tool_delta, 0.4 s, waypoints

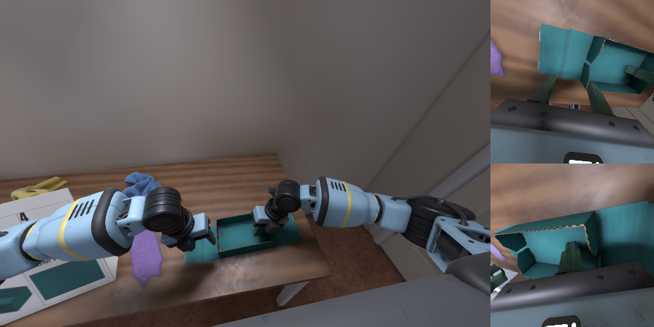R 40 572 265, -39 92 -7, 90 40 17, 0. L -131 508 198, 20 98 4, 96 -20 19, 61. Base. Camera 587, 0 68 74, 100 0 0

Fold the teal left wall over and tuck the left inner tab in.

R498505513499499501505 L529450545517499500504 B500500500
